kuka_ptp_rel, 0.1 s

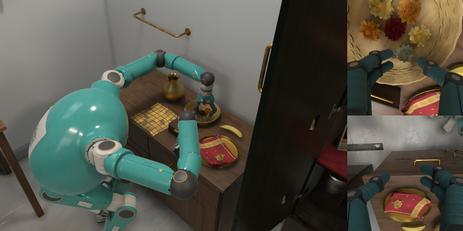R joints 127 73 -73 128 103 -90 -45, 423 -139 137, 0 0 -100, -63 78 0, 52, tips 0 -35 145, 12 34 146, -12 34 147. L joints 107 70 -66 95 -91 89 26, 582 236 50, 0 0 -100, 92 -40 0, 40, tips 0 29 146, 12 -28 147, -12 -28 146. Torso joints 220. Base. Camera 270 -1040 1213, 8 74 -67, 99 -12 -1

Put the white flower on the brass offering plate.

R: GRIP(52.0)
L: PTP_REL {A1 -0.47, A2 -0.10, A3 -0.12, A4 -0.07, A5 -0.34, A6 -0.48, A7 -0.07}
